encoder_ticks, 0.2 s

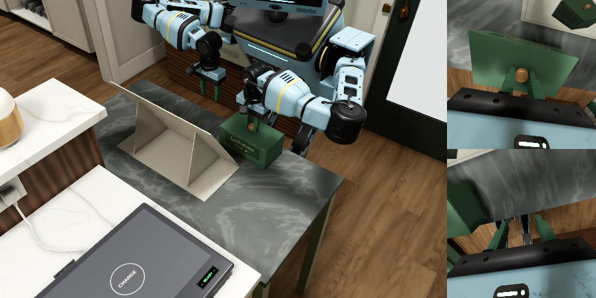R joints 139 39 -99 138 -79 81 -84, 331 -134 117, 0 0 -100, 2 -100 0, 55. L joints 124 32 -86 127 95 -93 97, 371 92 112, 0 0 -100, 2 -100 0, 25. Torso joints 354. Base. Camera 1226 692 1022, -54 -46 -70, -65 76 0
3630,2495,917,3618,1152,2971,1088,55,3456,2408,1067,3496,3130,995,3152,25,354,0,0,2048

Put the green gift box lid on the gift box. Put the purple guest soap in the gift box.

3630,2495,917,3618,1152,2971,1088,55,3453,2408,1065,3496,3126,997,3152,10,354,0,0,2048
